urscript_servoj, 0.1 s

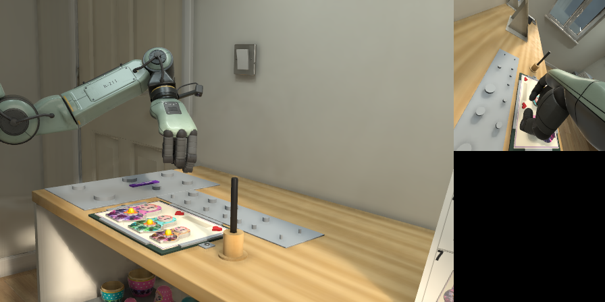R joints 38 36 81 -40 -112 74, 490 -469 892, 1 0 -100, -62 -78 -1, 11, tips 22 35 128, 24 78 130, 8 52 89, -13 49 79. Torso joints 593. Camera -414 -1090 1140, 86 48 -18, 49 -87 3
servoj([0.6547, 0.6300, 1.4094, -0.6965, -1.9476, 1.2970])
rq_move(231)
set_thumb([0.022, 0.035, 0.128])
set_index([0.024, 0.078, 0.130])
set_middle([0.008, 0.052, 0.089])
set_ring([-0.013, 0.049, 0.079])
set_torso([0.593])

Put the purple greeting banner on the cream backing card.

servoj([0.5868, 0.5959, 1.4449, -0.6935, -1.9550, 1.2970])
set_middle([0.007, 0.052, 0.089])
set_ring([-0.013, 0.048, 0.079])
